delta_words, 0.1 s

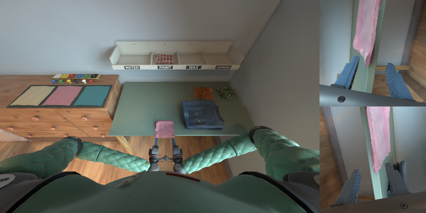R 110 855 302, -10 28 96, -9 -96 27, 44. L -27 852 302, 10 28 96, -10 96 -27, 48. Base. Head 0 52. Camera 1622, 0 79 61, 100 0 0

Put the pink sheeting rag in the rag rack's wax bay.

R away 2 L away 2 B500500500
